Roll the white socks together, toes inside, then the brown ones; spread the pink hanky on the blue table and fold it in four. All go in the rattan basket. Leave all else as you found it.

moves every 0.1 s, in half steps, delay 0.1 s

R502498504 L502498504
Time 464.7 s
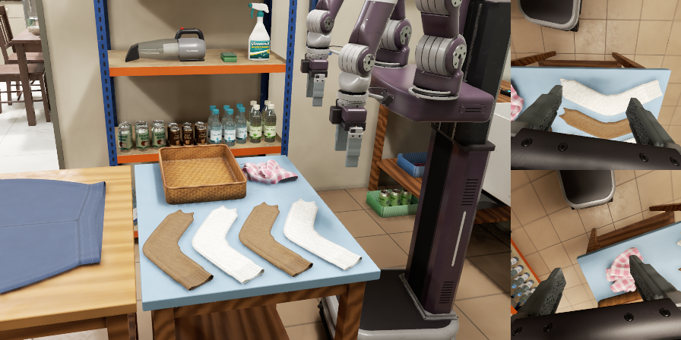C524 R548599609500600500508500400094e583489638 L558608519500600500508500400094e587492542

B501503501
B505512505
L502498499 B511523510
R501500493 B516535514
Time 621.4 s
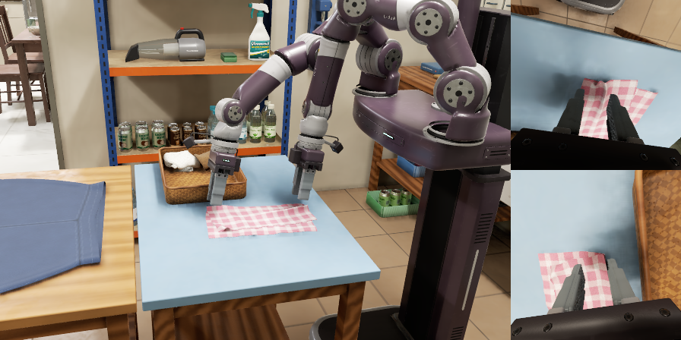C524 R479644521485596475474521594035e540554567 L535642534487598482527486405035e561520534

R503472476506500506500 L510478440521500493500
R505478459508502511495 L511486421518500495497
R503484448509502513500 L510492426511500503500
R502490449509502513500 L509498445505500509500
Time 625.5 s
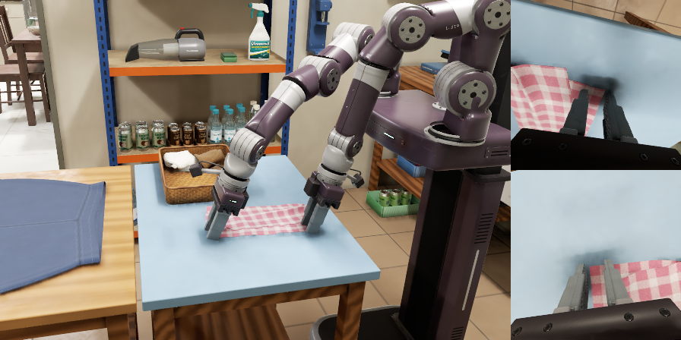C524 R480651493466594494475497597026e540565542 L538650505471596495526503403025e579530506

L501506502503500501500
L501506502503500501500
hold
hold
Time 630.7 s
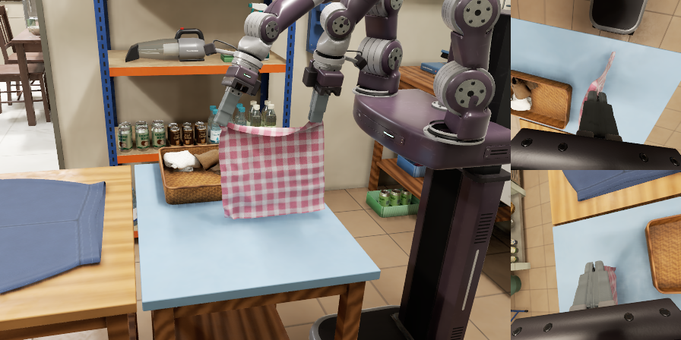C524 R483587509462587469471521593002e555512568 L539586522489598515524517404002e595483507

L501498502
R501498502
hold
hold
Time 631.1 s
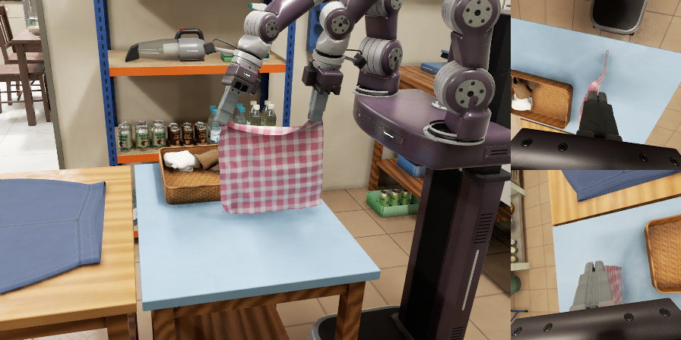C524 R483587509462587469471521593002e555512568 L538586522489598515524518405002e595483508

hold
hold
hold
L502500499
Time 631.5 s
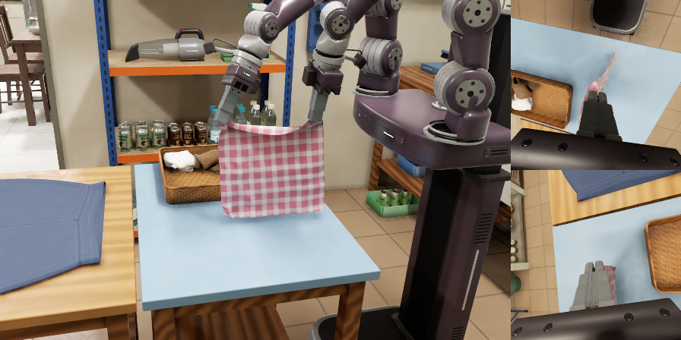C524 R483587509462587469471521593002e555512568 L538586522489598515524518405002e595483508

hold
hold
hold
hold
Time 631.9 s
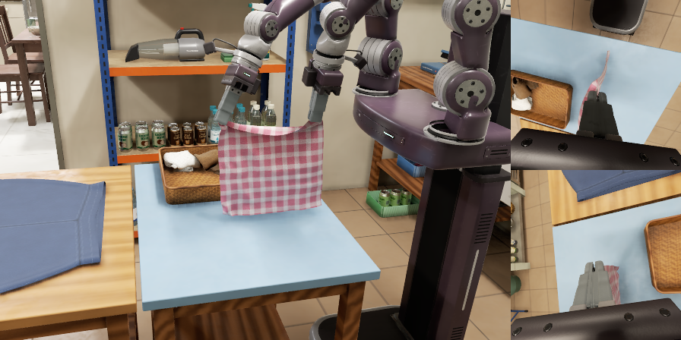C524 R483587509462587469471521593002e555512568 L538586522489598515524518405002e595483508

hold
hold
hold
hold
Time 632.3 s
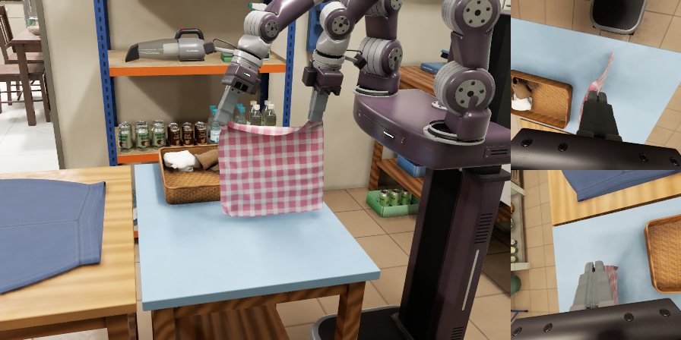C524 R483587509462587469471521593002e555512568 L538586522489598515524518405002e595483508

hold
hold
hold
hold
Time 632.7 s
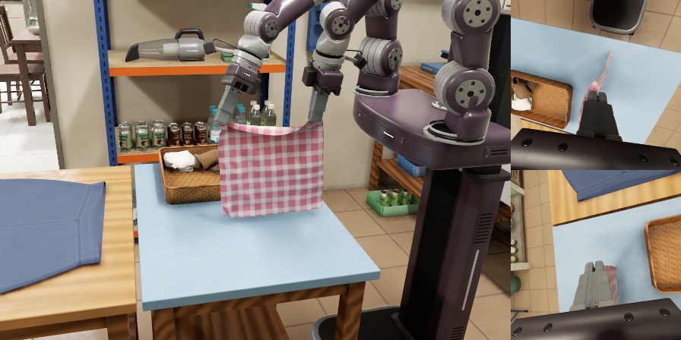C524 R483587509462587469471521593002e555512568 L538586522489598515524518405002e595483508

hold
hold
hold
hold
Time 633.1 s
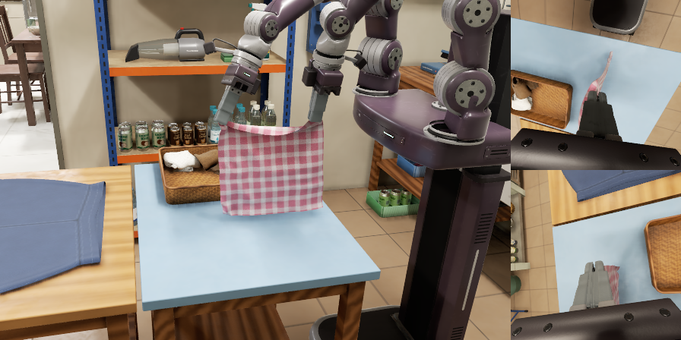C524 R483587509462587469471521593002e555512568 L538586522489598515524518405002e595483508

R502500499
R503502496498500501500 L504504498
R502508487 L506516490501500502500
R503516476 L507528480
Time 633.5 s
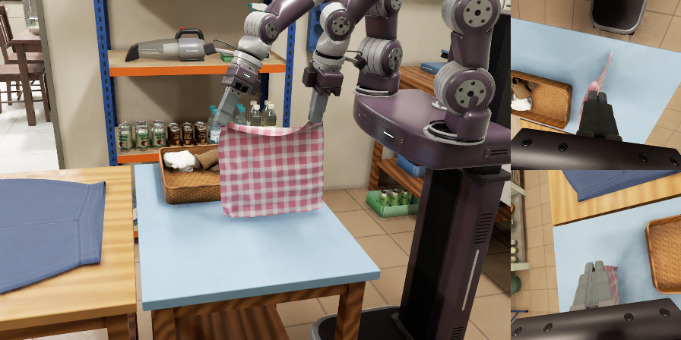C524 R483587508462587469471521593002e555512568 L539587522489598515524518404002e595483508

R505524459497498499500 L511534466
R510530447496498497500 L515536453
R515532439495498496500 L520536441497500504500
R518534433494498497500 L523536433
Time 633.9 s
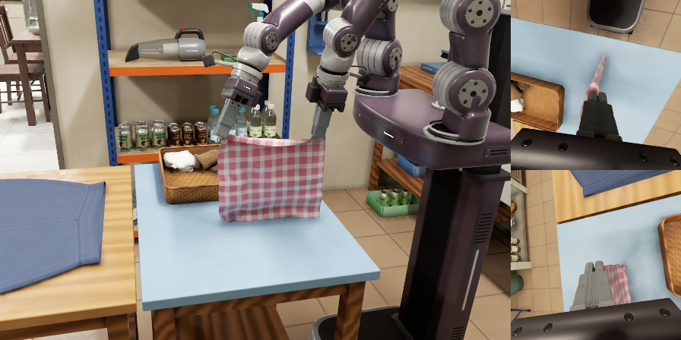C524 R484593499464587467470522593002e553516563 L540595514489598516524519405002e592484506

R520540432 L523540433
R518544433495498498500 L522548436496498502500
R518550433492498498500 L520552437
R517554436492498498500 L518554438
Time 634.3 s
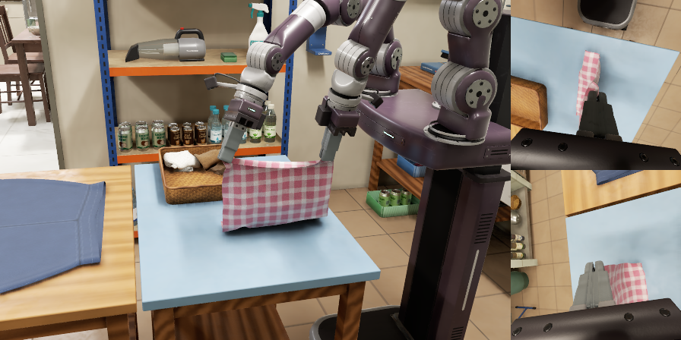C524 R488602485466587464470526592002e551524554 L544604500486598515524518405002e587487500

R517554443493498499500 L517556443
R518556445495498498500 L517558447
R515556448495498498500 L517556452
R514556451493498499500 L516556455
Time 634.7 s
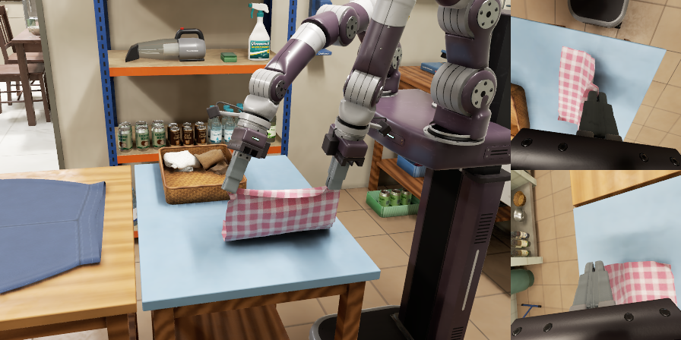C524 R491614472468587461470529591002e549535546 L547616488486598515524518405002e581494491

R512550459 L515550460
R511540466496500500500 L512540468
R506520481 L508522482
R503506494 L503508494
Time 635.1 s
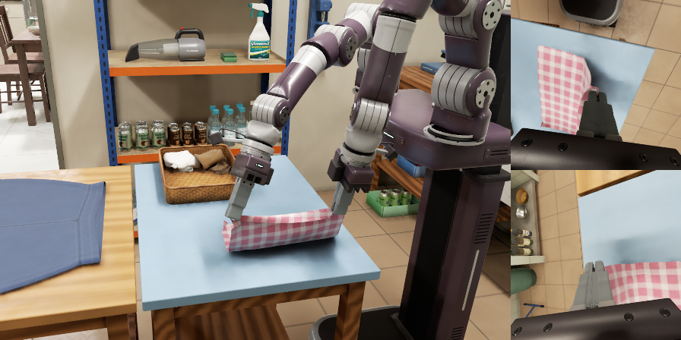C524 R493625464469586459469532590002e549546540 L550626480486598515524518405002e577503483

hold
hold
R501498502
hold
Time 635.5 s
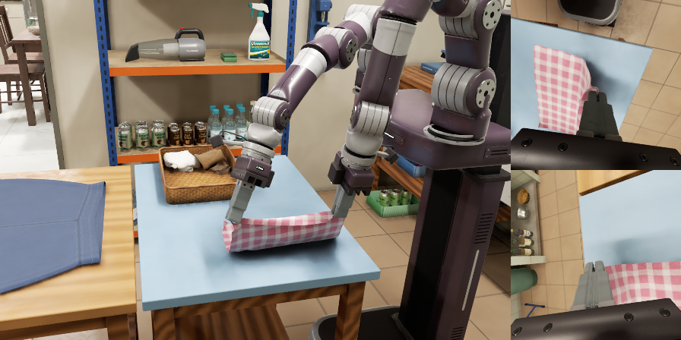C524 R493625464469585458469532589002e549547540 L550626479486598514524517404002e577504483

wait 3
L502498504
hold
hold
R501498506 L501498506
R500496512502500499500 L500496512501502497500
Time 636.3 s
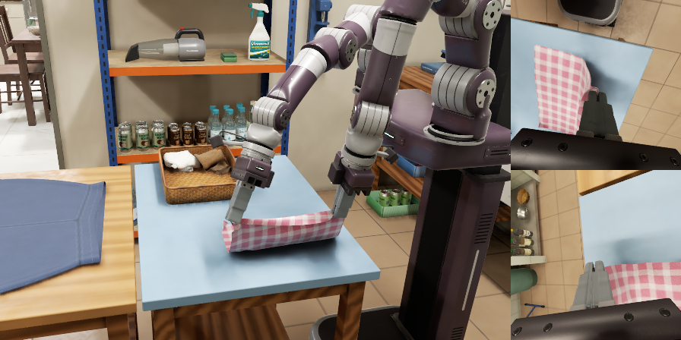C524 R493625464469585458469532590002e549547540 L550626479486598514524517404002e577504483

R495494532505500497500 L496490530505502493500
R491490555511500494500 L491486550508502489500
R488496573514502492500 L489490568508502486500
R487504580518502492500 L489500576508502489500
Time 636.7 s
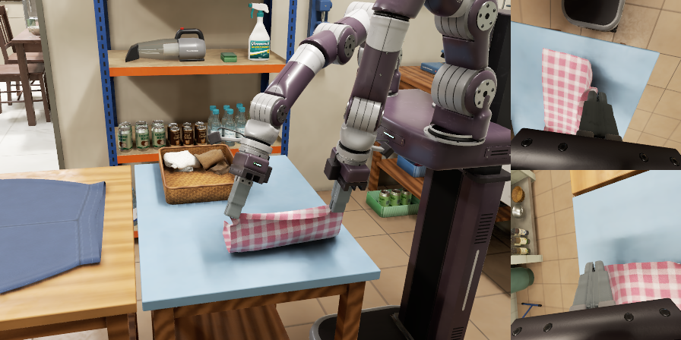C524 R492624469471588462470529591002e548544542 L549625485491598517524519405002e574502485

R489520584523502492500 L489516579506500494500
R490532581524502494500 L489530579504500498500
R491546571522502495500 L491544571
R491554562519502494500 L491552562
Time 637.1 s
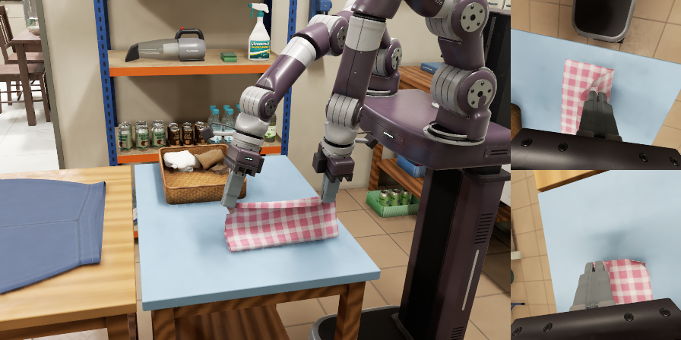C524 R490628486475593475472518594002e545541546 L546628501497598520525520405002e567505493

R493558554518502495500 L491558555
R494558547516502496500 L492556548
R494552540511502496500 L495552537
R495544532510502497510 L496544530501500502510
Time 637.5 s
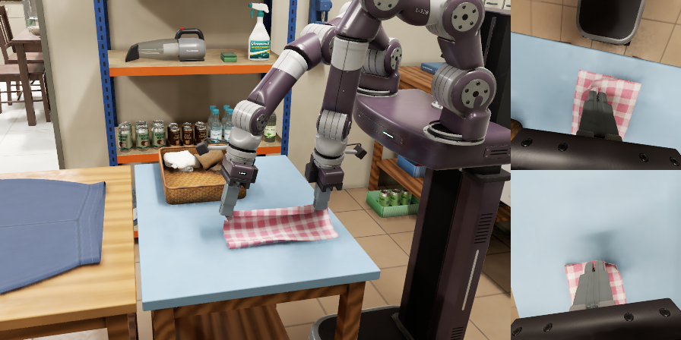C524 R488640497479597487474507596002e541547547 L544640512498598520524520405002e562516501

R496530523508502498508 L496532523501500502508
R499518514504500500510 L497518515501500502518
R500506509 L498506508
R499498510500500500517 L499496510501500502517
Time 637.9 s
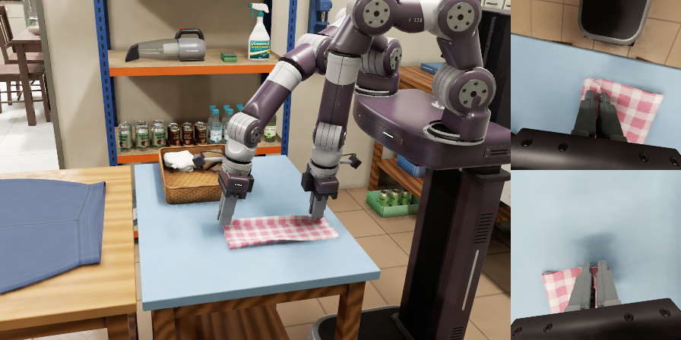C524 R487647502481598493475502597011e539552547 L544647517498598520524520405011e560523505

R497486520e500494512 L496486518
R497474527500500500507 L496476525500500500507
R497454520 L494456519
R500442509 L500444509
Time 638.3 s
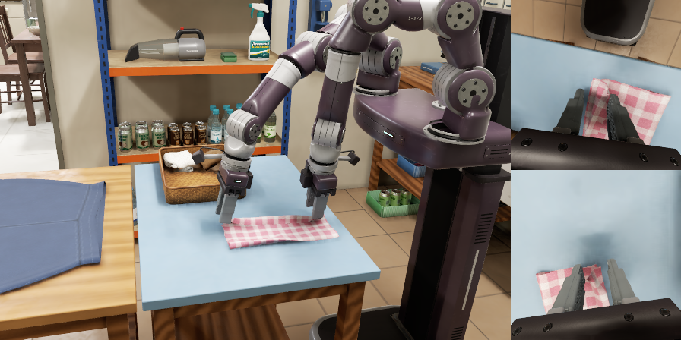C524 R486645505480598493475502597035e539550549 L543645520497598520524521405035e560521507

R503452501 L503454501
R504474498499500498500 L503476501
L502492499
hold
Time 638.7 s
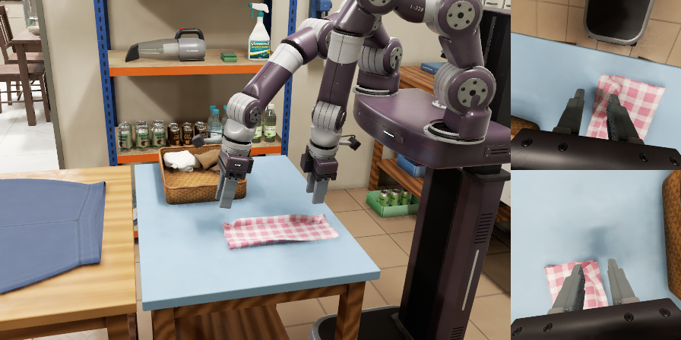C524 R486636506481598492474502597035e540543551 L543636521497598520524521405035e562513508

hold
hold
hold
L501498502
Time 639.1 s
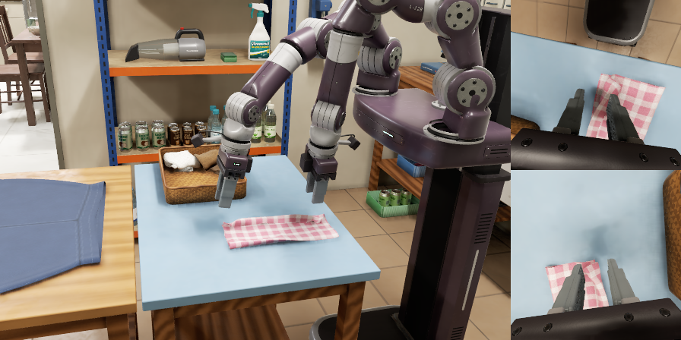C524 R486636506481598492475503597035e540543551 L542636521497598521524521405035e562513508

R503498501 L502498499
R505500497 L503498496501500502500
R514506488503500501491 L506500485506500503495
R526516477504500500500 L510502469513498507500
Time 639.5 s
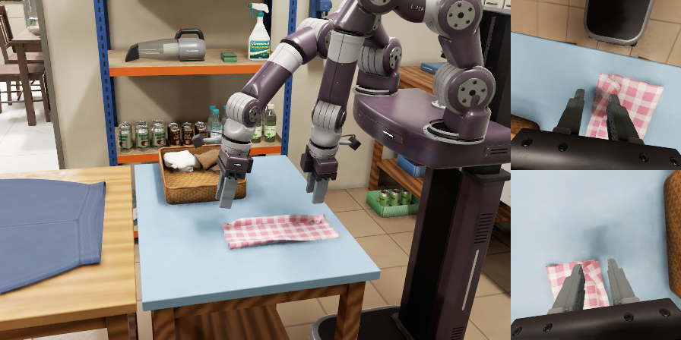C524 R486637505481598492475503597035e540543551 L542636520497598521524521405035e562513507

R529526473504500500500 L514502456516498509491
R518534479 L516502450518498508500e522514440
R508538489 L513502454518500508496
R502536495 L511502462516500507500
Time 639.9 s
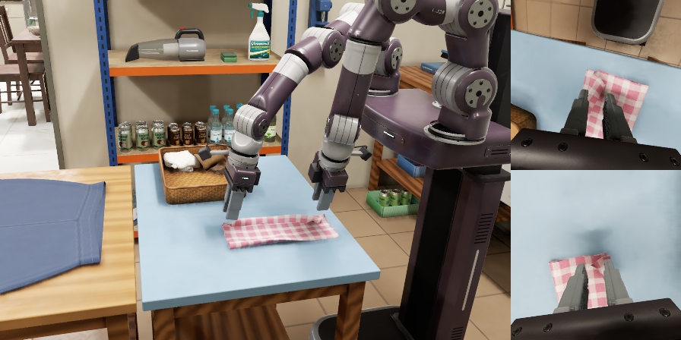C524 R490643500481598495475500597026e542548546 L545637511491594533524535409020e568515497

R503526496 L508500473509500504500
hold
R501502502 L504500498500500500500
hold
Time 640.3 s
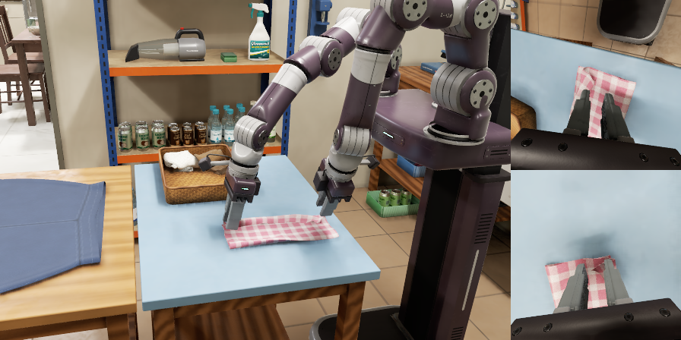C524 R491647499481598495475500597026e541553545 L546637506489591539523541412020e570517489

R502498504500500500489
R501498502
L502498504
hold
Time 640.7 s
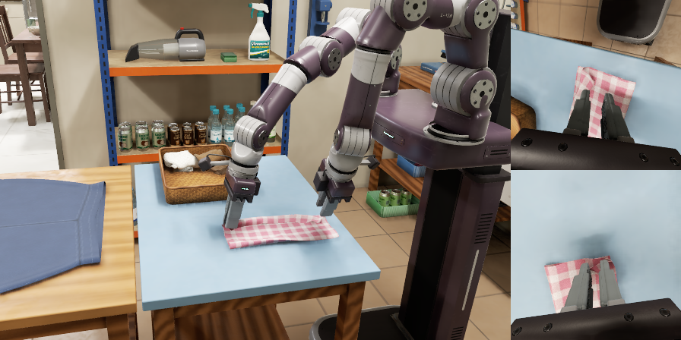C524 R490648499481598495475500597015e541553545 L546637506488591539523541412020e570518489

hold
R502498504500500500492
hold
R502498504500500500495
hold
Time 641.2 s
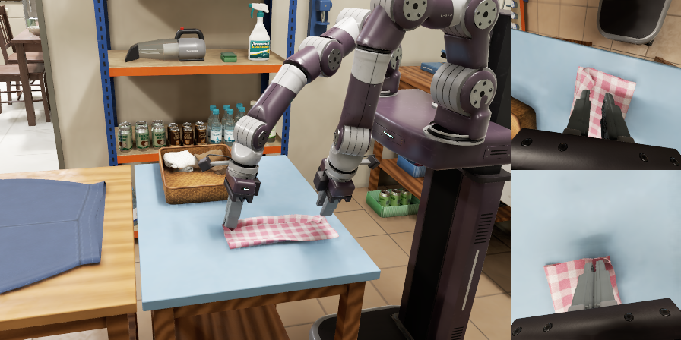C524 R491648500481598495475500597004e541553545 L546637506488591539523541412020e570517489

hold
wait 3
R500494504
R500490504500502500510
R500480504
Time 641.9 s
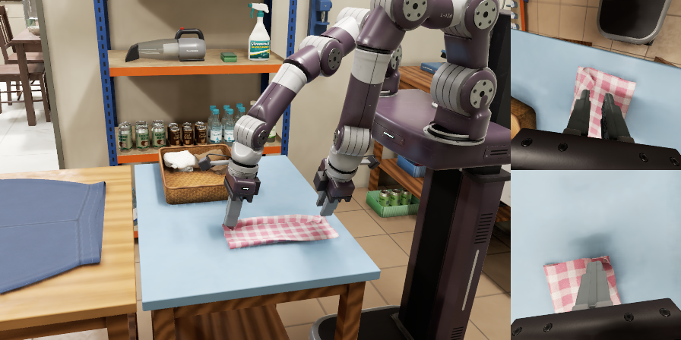C524 R490647500481598495475500597003e541553545 L546637506488591539523541412020e570517489

R503472505500500500519
R502472508
R500480509500500500520
R500486509
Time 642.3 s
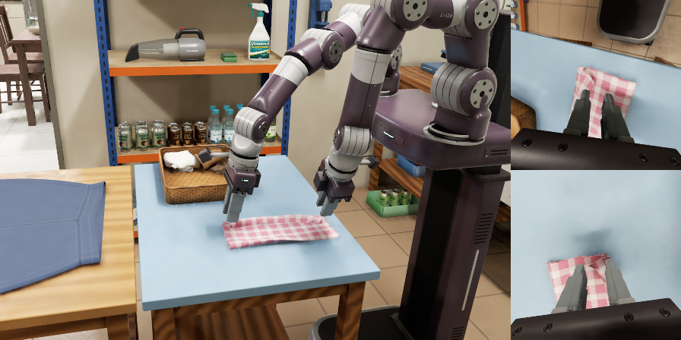C524 R490643501481598495475500597044e542549546 L546637506488591539523541412020e570517489

R500486509500500500505
R501488506
hold
R502496504
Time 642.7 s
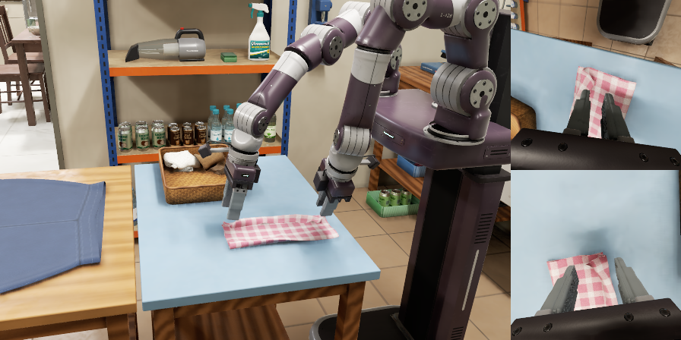C524 R490640502481598495475500597054e542546547 L546637506488591539523541412020e570517489

hold
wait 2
R501502502
R498508501
R498522501497500499500
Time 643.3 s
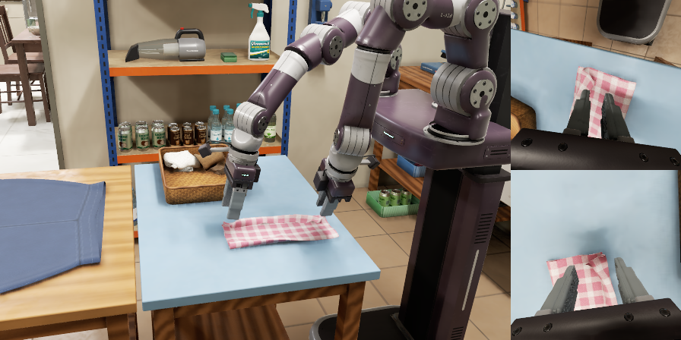C524 R490641502481598496475500597054e542546547 L546637506488591539523541412020e570517489

R496536502
R498534501
R499524503500500500491
R501510506
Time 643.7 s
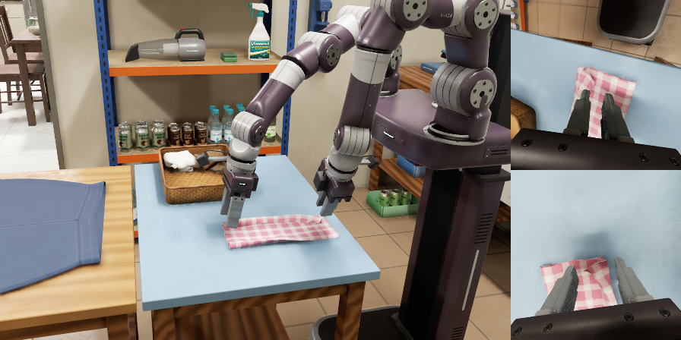C524 R489647502482598495475501597054e541551547 L546637506488591539523541412020e570517489

R499498510500500500482
R497492515
R498492517500500500490
R497492515
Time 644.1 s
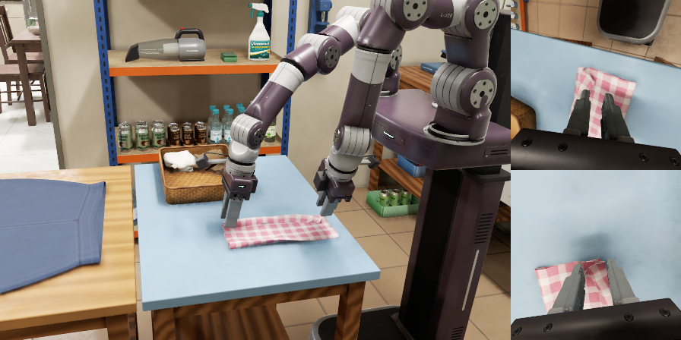C524 R489648504482598495475501597035e540552547 L546637506488591539523541412020e570517489

R496492514500500500490
R497492511
R499494507500500500493
R501494506
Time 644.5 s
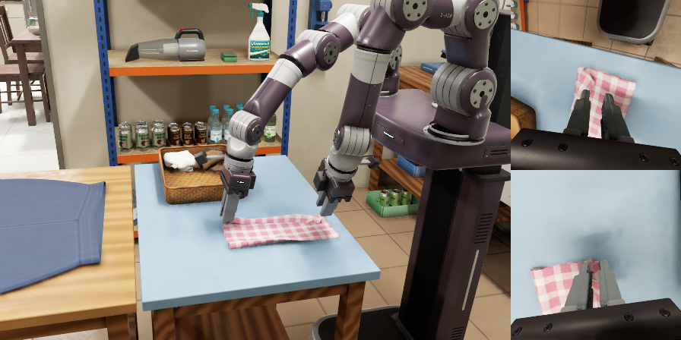C524 R488647506482598495475501597015e540550549 L546637506488591539523541412020e570517489

R500494504500500500495
hold
R501496502
R502496504
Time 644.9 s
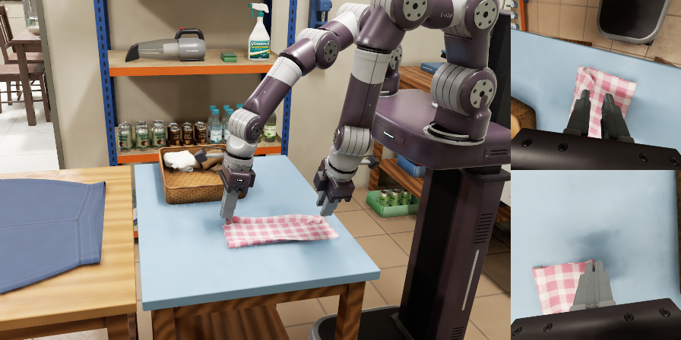C524 R488646507482598495475501597002e539549549 L546637506488591539523541412020e570517489

hold
hold
hold
R500496500
R502490499
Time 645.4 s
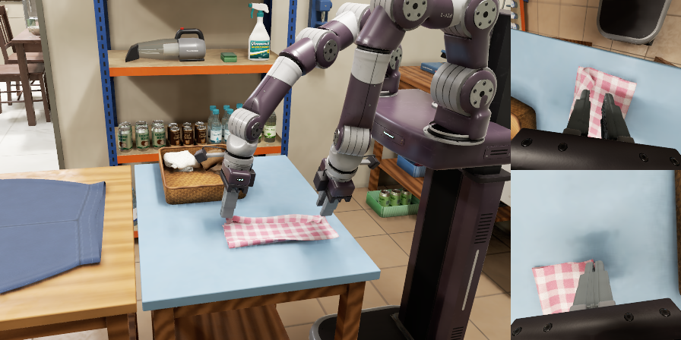C524 R488646507482598495475501597002e540549549 L546637506488591539523541412020e570517489

R504476498
R505460493499500503500
R509450479497498506500
R515446465493498508500
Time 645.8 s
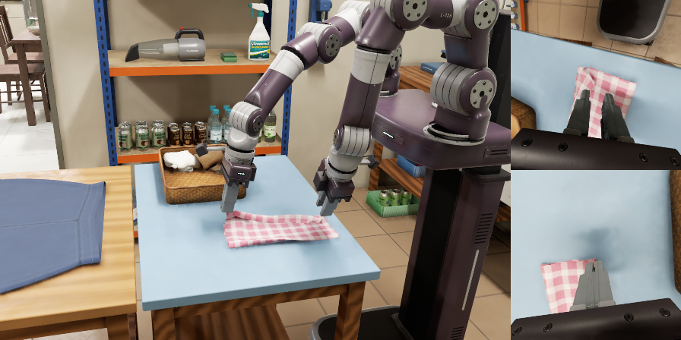C524 R488640505481598494475501597002e540546549 L546637506489591539523541412020e570517489

R520452453490500510500
R524462444490500510500
R523478442492500507500
R522488445
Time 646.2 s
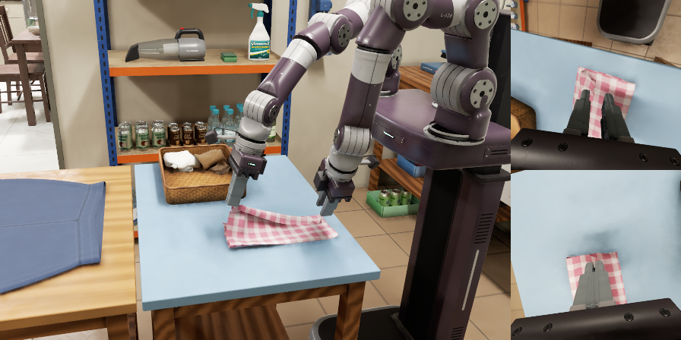C524 R492631495474596488474505597002e546540547 L546637506489591539523541412020e570517489

R517498464
R508498482
hold
R501496502
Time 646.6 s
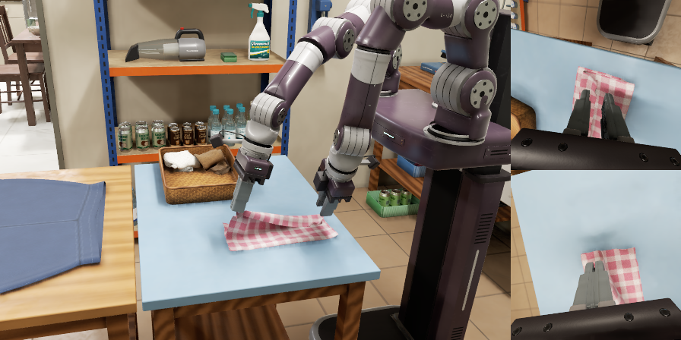C524 R495631488474596487474506596002e548542543 L546637506488591539523541412020e570517489

hold
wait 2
R503496501
R505494497498500501500
R514484483495498503500
